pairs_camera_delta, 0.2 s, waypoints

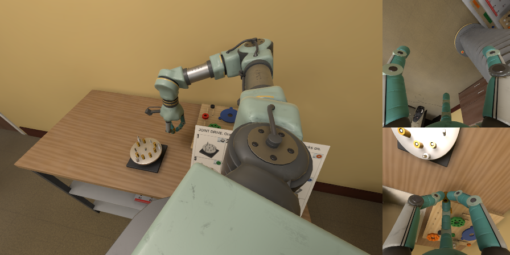R -77 7 726, 0 67 74, 37 -69 62, 6, tips 0 -12 146, 9 5 146, -10 6 146. L -428 280 76, 0 67 74, 53 -63 57, 142, tips 0 82 147, 71 -41 147, -71 -41 147. Base. Head -58 48. Camera 673, 0 -67 -74

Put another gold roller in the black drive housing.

R: position x=-67 y=+10 z=-8 rotation rx=+0.1 ry=-0.1 rz=+0.1 grip=-6 thumb thumb_x=+0 thumb_y=+8 thumb_z=-4 index index_x=-11 index_y=-6 index_z=-6 middle middle_x=+11 middle_y=-7 middle_z=-7 | L: position x=+1 y=+1 z=-1 rotation rx=+0.1 ry=+0.0 rz=+0.0 | base forward=+0 left=+0 turn_left=+0.0 | head pan=+0.1 tilt=+0.0
